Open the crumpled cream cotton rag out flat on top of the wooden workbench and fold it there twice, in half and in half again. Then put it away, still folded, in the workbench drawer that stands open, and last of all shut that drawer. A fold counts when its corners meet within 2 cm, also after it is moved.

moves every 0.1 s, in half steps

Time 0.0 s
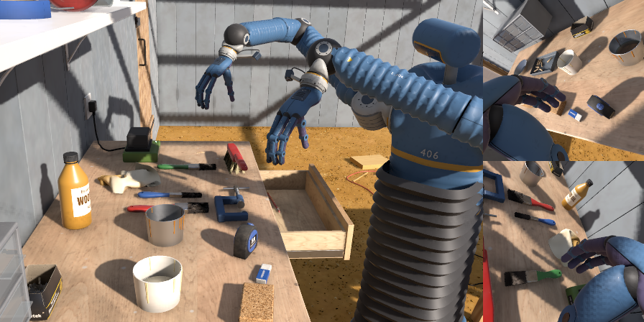C521 R486596642500600500435500424116t515473639i523611642m506611642r489611637e568544764 L533593510500600500565500576116t515527639i523389642m506389642r490388637e654574472

R504496501 L504496501
Ri499500500m500498500
Ri497500500m499475498r500488501
Ri495500500m499442479r499450491
R502496499i494500500m500432453r500427464
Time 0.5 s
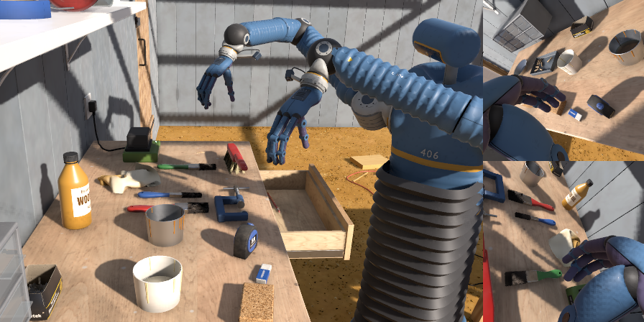C521 R486596642500600500435500424101t515473639i519611642m505567631r489577635e568544764 L533593510500600500565500576116t515527639i523389642m506389642r490388637e654574472

Ri495500500m501452449r502438437
Rm502481462r502470444
hold
Rm500499492r501500491
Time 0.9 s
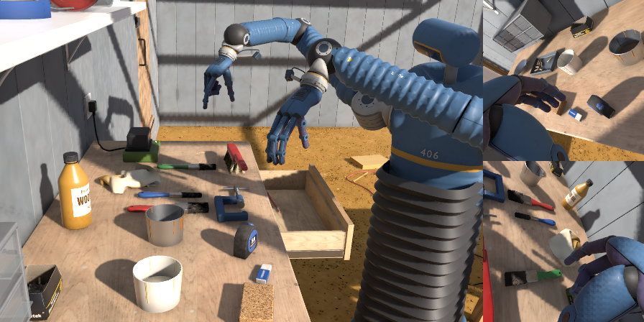C521 R486596642500600500435500424085t515473639i515611642m507535584r491531573e568544763 L533593510500600500565500576116t515527639i523389642m506389642r490388637e654574472

hold
R503496501
R501496502
R496498506498502501500e490514501
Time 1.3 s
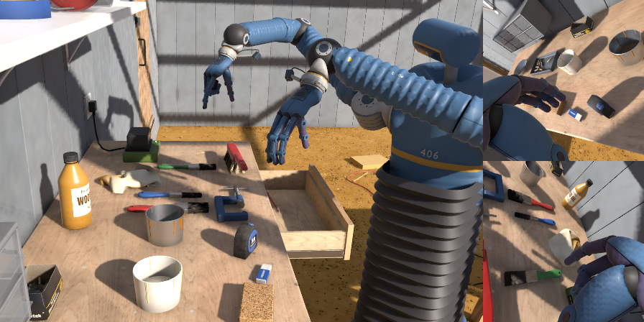C521 R486596642500600500435500424085t515473639i515611642m506534581r491532571e568545764 L533593510500600500565500576116t515527639i523389642m506389642r490388637e654574472

R490500508497504499500e485522505
R485502511497506499500e480530504
R479504513497508499500e478534505
R475508514497510499500e477542505
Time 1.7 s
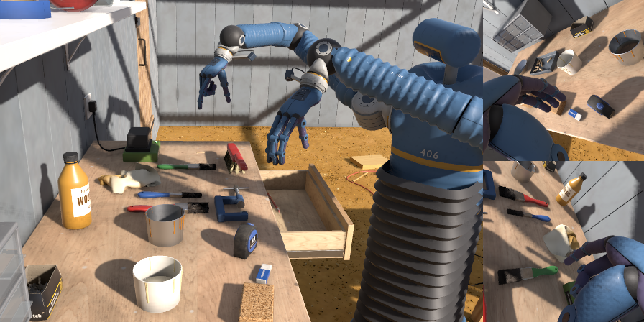C521 R481597645502600498431499427085t515473639i515611642m506534581r491532571e566550765 L533593510500600500565500576116t515527639i523389642m506389642r490388637e654574472

R469508516497510497500e472548505
R466512517497512497500e470552505
R461514517495512497500e465558503
R459518515494514496500e462562500
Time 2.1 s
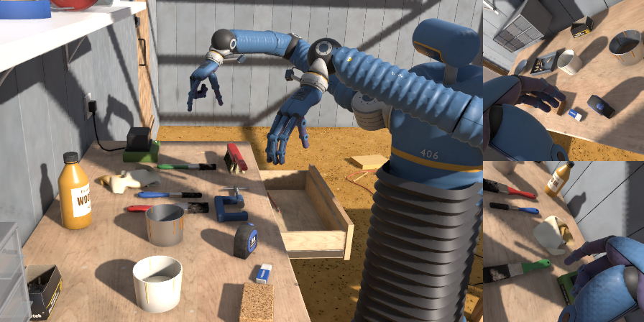C521 R473601648504600494425499433085t515473639i515611642m506534581r491532571e560560767 L533593510500600500565500576116t515527639i523389642m506389642r490388637e654574472

R458522512496514495500e456564493
R454524507498514494500e453566490
R451524503497514497500e451566486
R449526500499516496500e450568482
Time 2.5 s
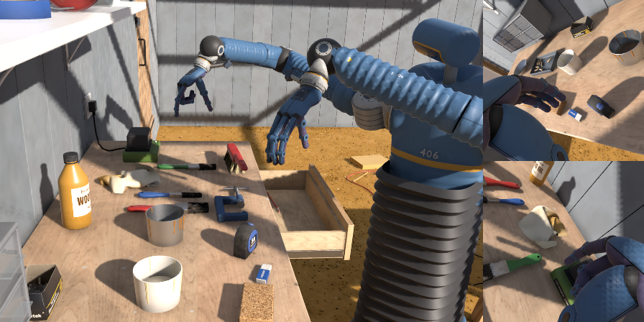C521 R462607649507599490419500442085t515473639i515611642m506534581r491532571e552574765 L533593510500600500565500576116t515527639i523389642m506389642r490388637e655574471

R449524493498516494500e445564474
R449526485498516494500e443562468
R450524481501516496500e442560462
R450522474501516497500e442554458
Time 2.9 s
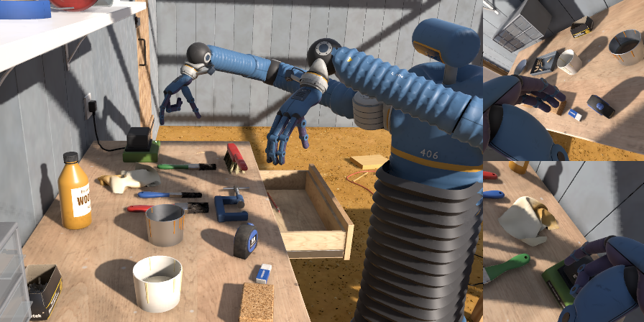C521 R451613646511599489412504452085t515473639i515611642m506534581r491532571e541587760 L533593510500600500565500576116t515527639i523389642m506389642r490388637e655574471

R450516468501516497500e440546450
R453514465503516497500e440538446
R454508460504516499500e442530443
R457504457504516501500e443526441
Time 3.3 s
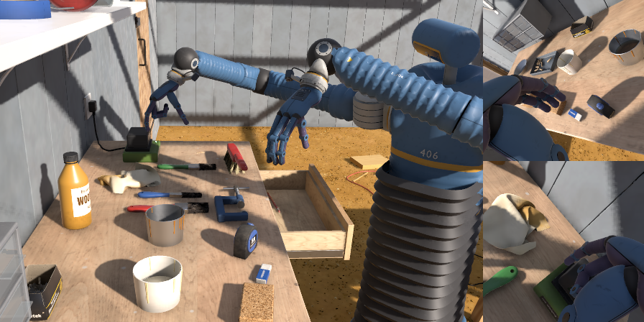C521 R440617638512599489408507463085t515473639i515611642m506534581r491532571e529595749 L533593510500600500565500576116t515527639i523389642m506389642r490388637e655574471

R459496452504514501500e447520439
R461492452505514503500
R464486453508514504500
R468480454508514504500
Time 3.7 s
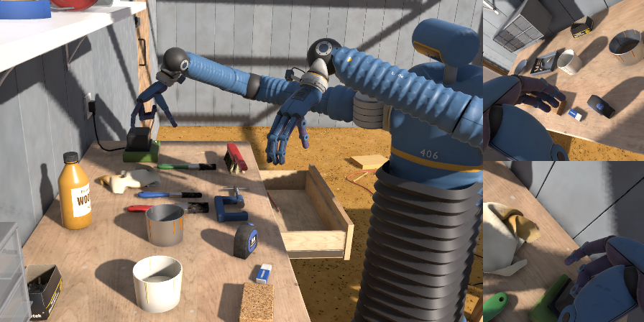C521 R432616629510599492404508472085t515473639i515611642m506534581r491532571e519599736 L533593510500600500565500576116t515527639i523389642m506389642r490388637e655574471

R471476455506514504500
R474474458506514506500
R479474463506512506500
R482472464506510506500
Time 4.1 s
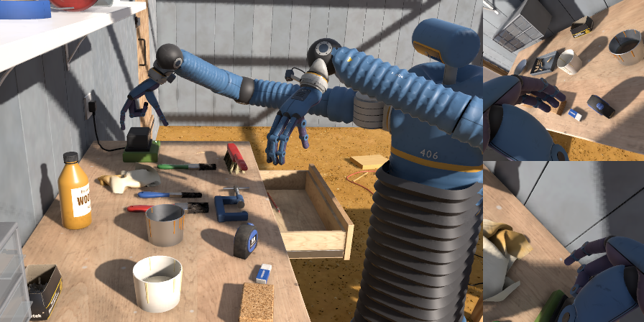C521 R425611619506600496402505483085t515473639i515611642m506534581r491532571e511601724 L533593510500600500565500576116t515527639i523389642m506389642r490388637e655574471

R485472467504510507500
R489472472504508507500
R491474478504508505500
R492478482504506505500e489464480
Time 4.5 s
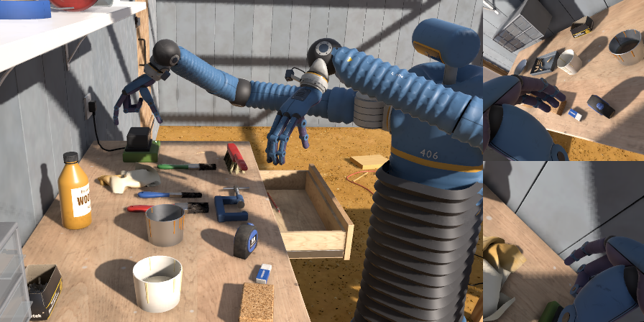C521 R422607614502600498401502489085t515473639i515611642m506534581r491532571e506601715 L533593510500600500565500576116t515527639i523389642m506389642r490388637e655574471

R495482485504504505500
R497480490504504505500
R499486492
L502498499
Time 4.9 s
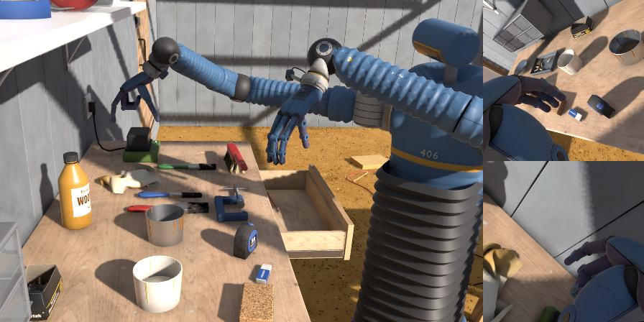C521 R420604612500600500400500491085t515473639i515611642m506534581r491532571e505596712 L533593510500600500565500576116t515527639i523389642m506389642r490388637e655574471

hold
hold
hold
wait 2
R504494499
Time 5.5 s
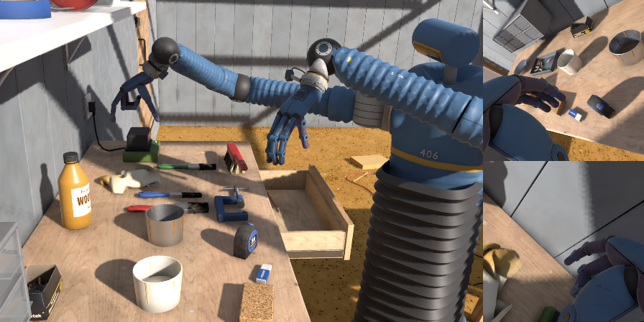C521 R420604612500600500400500491085t515473639i515611642m506534581r491532571e506596712 L533593510500600500565500576116t515527639i523389642m506389642r490388637e655574471

R506492500
R506490500
hold
hold
hold
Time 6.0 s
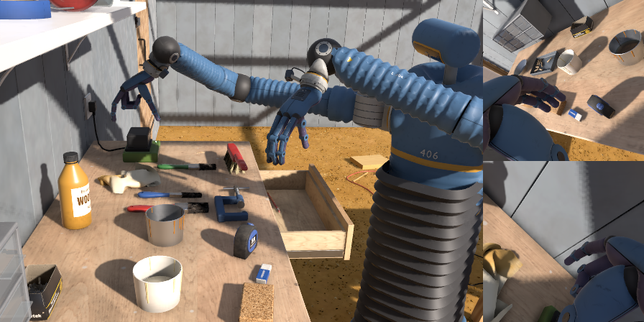C521 R421604612500600500400500491085t515473639i515611642m506534581r491532571e505596712 L533593510500600500565500576116t515527639i523389642m506389642r490388637e655574471

R499500498t500503501i500497500
R492504494499502503500t500506502i500494500
R484508490499502504500t500509502i500491500
R479512488499500504500t500510502i500490500
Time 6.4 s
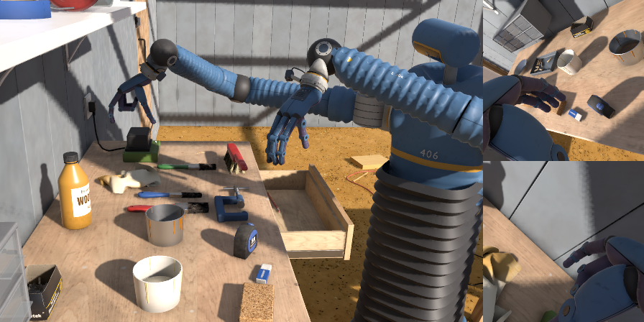C521 R419605611499600500400499492076t515478640i515605642m506534581r491532571e505596711 L533593510500600500565500576116t515527639i523389642m506389642r490388637e655574471

R476516485499500504500t500510503i500489500
R475516483500500506500t500509502i500489500
R475516483500500506500t500512500i500489500
R476516485500500506500t500511499i500489500
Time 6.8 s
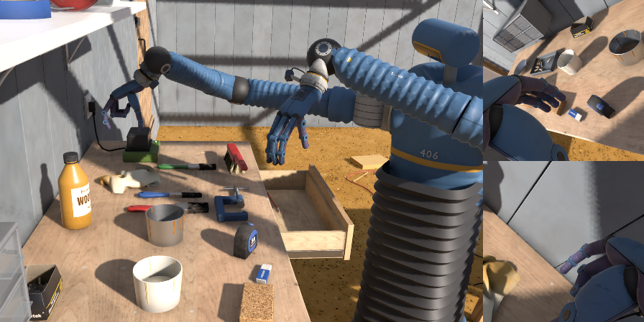C521 R412610607495600500401495491052t515494643i515589642m506534581r491532571e504597708 L533593510500600500565500576116t515527639i523389642m506389642r490388637e655574471

R474516485500500506500t500508499i500489500
R474516485498500507500t500502500i500489500
R474516485498500507500t500503498i500489500
R474514485500500506500t500505498i500489500
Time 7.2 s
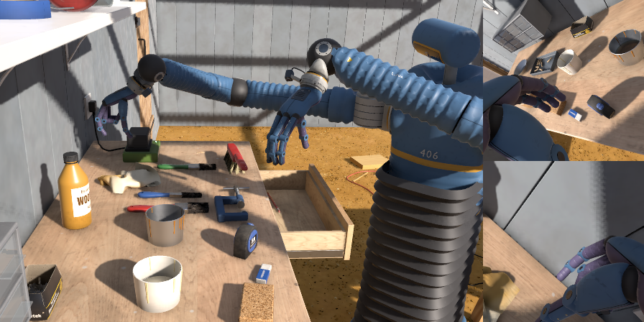C521 R405615603491600499401491491041t515498643i515575642m506534581r491532571e502599705 L533593510500600500565500576116t515527639i523389642m506389642r490388637e655574471

R476516485500500506500t500505500i500489500
R475516483498500507500t500507501i500489500
R474516485498500507500t500509501i500489500
R476516485500500506500t500511501i500495500e493500477
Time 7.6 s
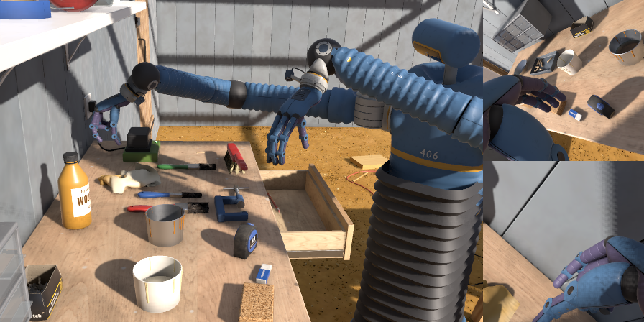C521 R399619600487599498401487491026t516506644i515561642m506535581r491532571e501600701 L533593510500600500565500576116t515527639i523389642m506389642r490388637e655574471

R476520485500500506500t499512501i500495500e492504475
R479526486t499512501e493508477
R484548490499500504500t499512500
R492562496t499501500i500498499
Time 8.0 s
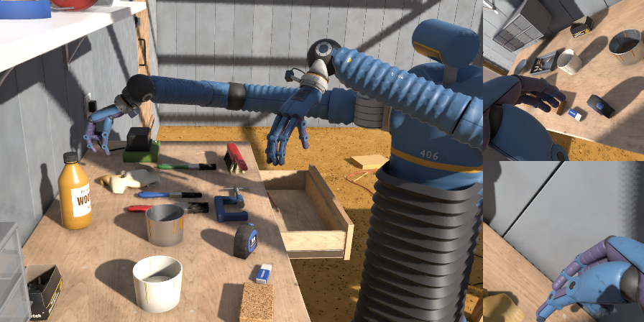C521 R394628597484599499402484492013t516519645i515558642m506535580r491532571e500601698 L533593509500600500565500576116t515527639i523389642m506389642r490388637e655574471

R499556498t499502500i500495498m501499498r500500497
R502540499t499502500i499500500m500499500r500500499
R504520501t499505500
Rt499505500i500502501r500500502
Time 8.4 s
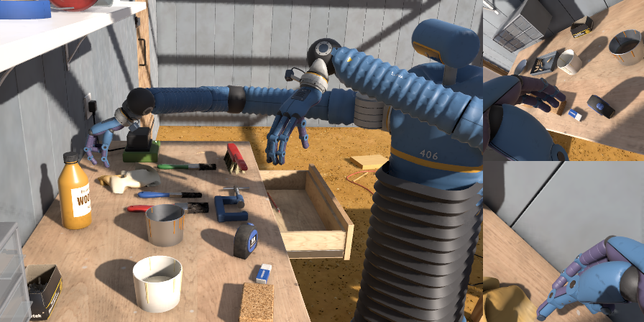C521 R394637597483599498402483492012t516520645i515558642m506535580r491532570e501604699 L533593510500600500565500576116t515527639i523389642m506389642r490388637e655574471

Rt498505500r500500501
hold
Rt499502500i500497499
Rt499503500i500496498m501499497r500500497
Rt499502500i499500500m501499500r500499500
Ri500499500r499500500
Rt499502500i500498500m500499498r500501499
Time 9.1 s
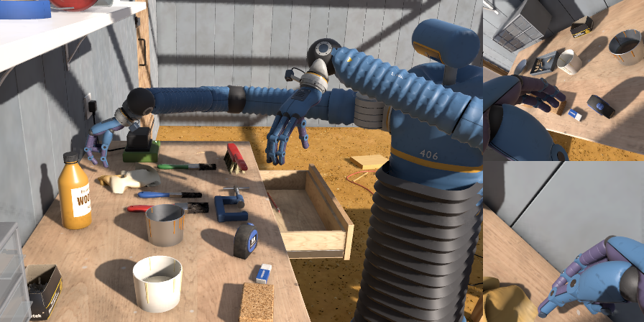C521 R394637597483599498402483492008t516523645i515557642m507535580r491531570e501604699 L533593510500600500565500576116t515527639i523389642m506389642r490388637e655574471

Rt499503499m500500497r500501497
Rr500500496
Rt499501499i500503501m500499503r500499502
Rm500499502
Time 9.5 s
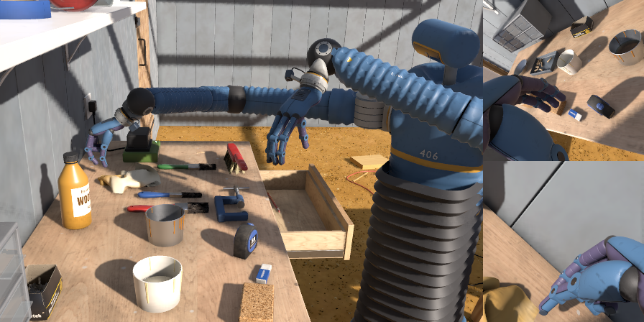C521 R394637597483599498402483492005t517526644i516555641m506536578r491531567e501604699 L533593510500600500565500576116t515527639i523389642m506389642r490388637e655574471

R502496499m500499502r500500504
R502502499m500499502
R503512501
R503524501
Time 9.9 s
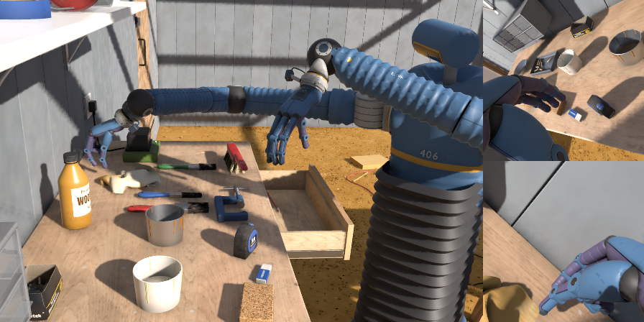C521 R394638597483599498402483492006t517526644i516558642m506535581r491531571e501605699 L533593510500600500565500576116t515527639i523389642m506389642r490388637e655574471

R503532501t499499499
R504528501
R504518501
hold
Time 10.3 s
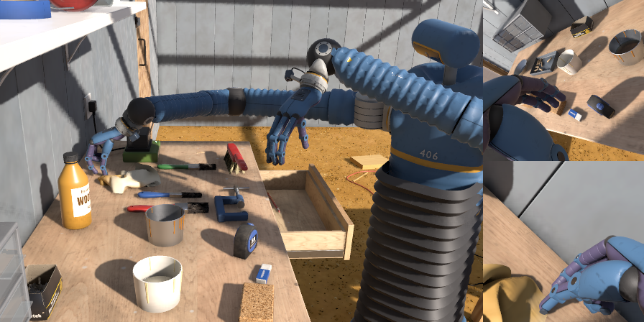C521 R394645597483599498402483492005t517527644i516558642m506535581r491531571e501607700 L533593510500600500565500576116t515527639i523389642m506389642r490388637e655574471

R502500499t498498499
R502500499t498497499
Rt497497499m500499500
Rt497496500
Rm500499499 L503496501
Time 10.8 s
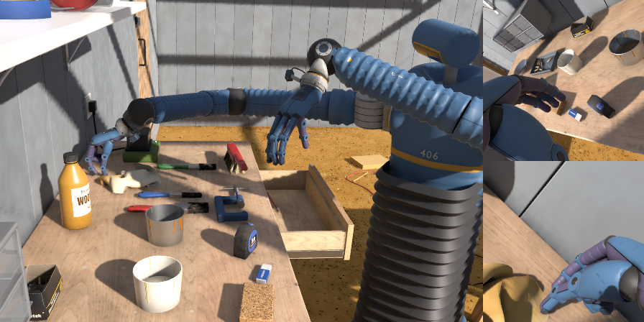C521 R394645597483599498402483492005t516526644i516558642m506535581r491531571e501607700 L533593510500600500565500576116t515527639i523389642m506389642r490388637e654574471

R503500501t497496500
R503504501t497496500
R503506501
R503508501
Rt497495500
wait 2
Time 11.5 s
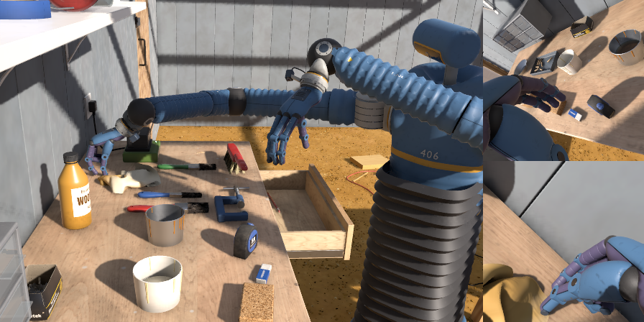C521 R394645597483599498402483492005t515526645i516557642m506535581r491531571e501607700 L533593510500600500565500576116t515527639i523389642m506389642r490388637e654574472

R497508518
R491508537t497494500
R482506562
R476506581e515496539
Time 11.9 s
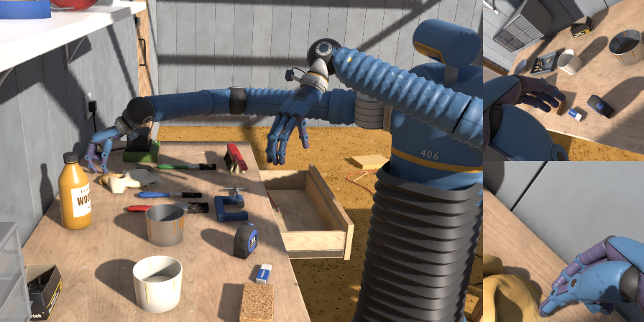C521 R392645603484599498402483492007t515524645i516557642m506534581r491531571e502607703 L533593510500600500565500576116t515527639i523389642m506389642r490388637e654574472

R473506593t496497499e516494543
R472506595e519496544
R473504593t496499500
R473504593
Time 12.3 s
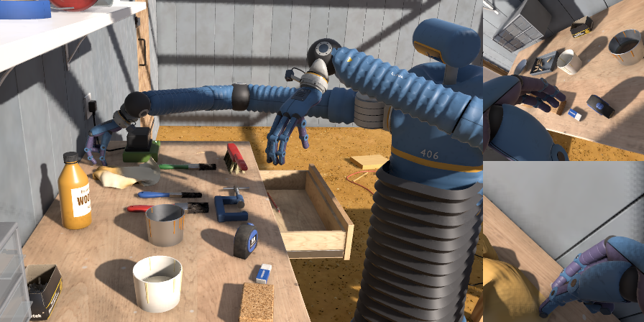C521 R386645622484599498402484492008t515523644i516557642m506534580r491531571e506605713 L533593510500600500565500576116t515527639i523389642m506389642r490388637e654574472

R473502593t496499500
R474502588t496500499
R481502571
R488498548t496497500i499503500
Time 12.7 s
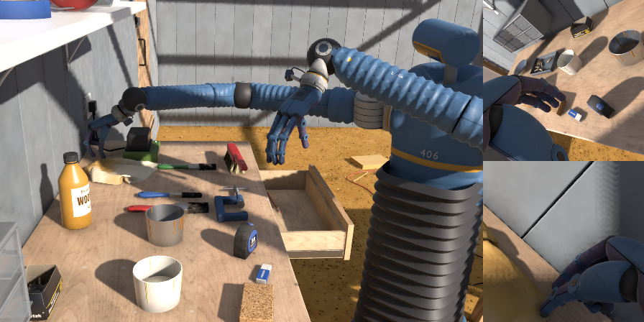C521 R380645639484599498402484492006t515525644i516557642m506535580r491531571e509604720 L533593510500600500565500576116t515527639i523389642m506389642r490388637e654574472

R495482525
R504460507t497498500i499500500
R525436494500498500500t499501500i500498500
R548422487501498496500t500502500
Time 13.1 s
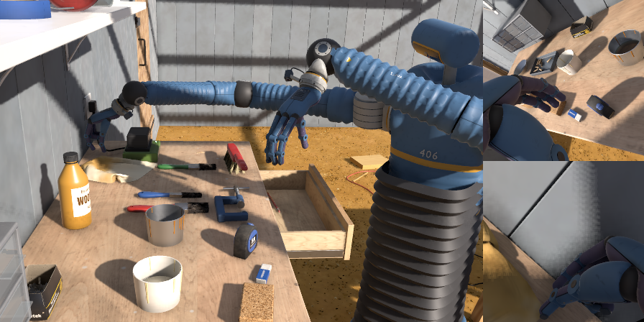C521 R381638642484599498402484491009t514523645i515559643m506534580r491531571e510603722 L532593510500600500565500576116t515527639i523389642m506389642r490388637e655574471

R574424480502496493500t501502500
R589434475501496491500
R596440471501496491500t500501499m500500501
R598442471501496489500
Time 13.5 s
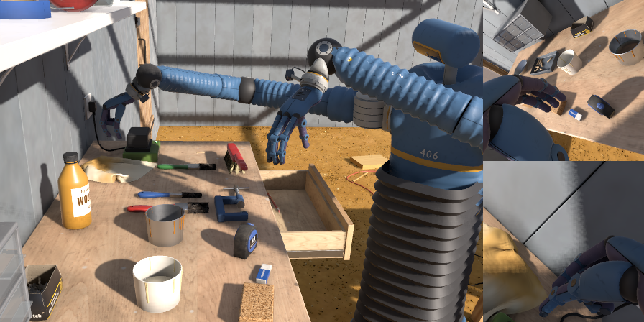C521 R398625637489599499401489489007t516524644i515558643m506534580r491531571e513601727 L533593510500600500565500576116t515527639i523389642m506389642r490388637e655574471

R598442471501494489500m500500501
R598442471501494489500
R596442471501494489500
R592444472501496489500t499498499e498490501
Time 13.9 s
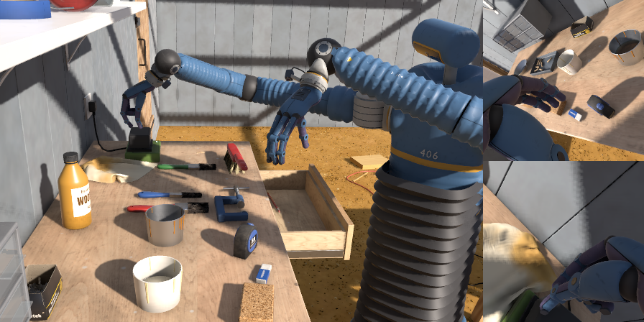C521 R419613631495600499401495485005t516527644i515558643m506535581r491531571e515599730 L533593510500600500565500576116t515527639i523389642m506389642r490388637e655574471

R573454479501496491500e497492497
R550468486e494496496
R527486493501498496500e494500494
Rm500500501e496500493
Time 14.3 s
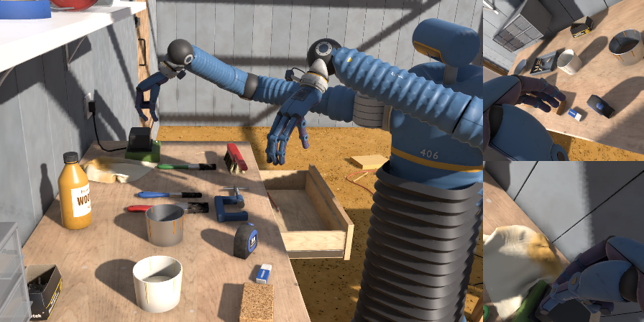C521 R430607628499600500402499483004t516527644i515558643m506535581r491531571e515598731 L533593510500600500565500576116t515527639i523389642m506389642r490388637e654574471

hold
hold
R498500486501496502500
R490506468499490504500
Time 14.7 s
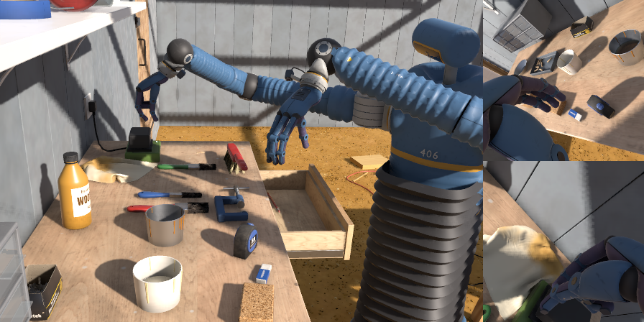C521 R430607627500600500402500482004t516527644i515558643m506535581r491531571e515598730 L533593510500600500565500576116t515527639i523389642m506389642r490388637e655574471

R479516442498482507500
R471524423497476509500
R467534416497474509500
R467540416495474510500e474508454
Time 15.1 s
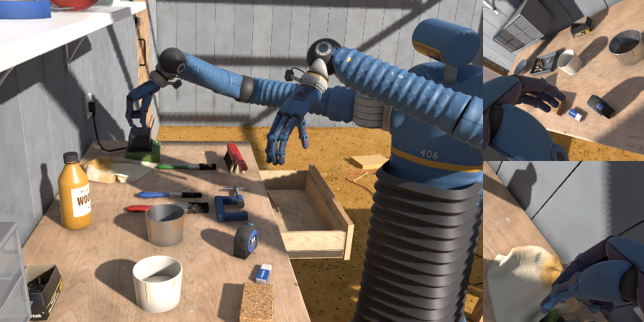C521 R423613612495600498406494466004t516527644i515558643m506535581r491531571e510599722 L532593510500600500565500576116t515527639i523389642m506389642r490388637e655574471

R468548422495474510500e478506457 L504496501
R470556426495476510500
R471562430494478508500t500497498
R472564431496478508500
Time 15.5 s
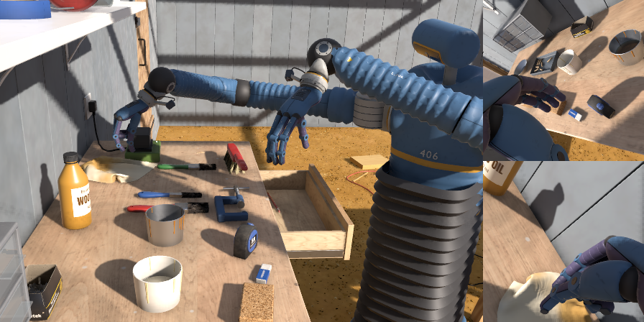C521 R416626595489599493414488450004t517528644i515558643m506535581r491531571e506602713 L533593510500600500565500576116t515527639i523389642m506389642r490388637e655574471

R476562438496480506500t499497498
R481560449496484506500
R488554470
R496546487499496503500
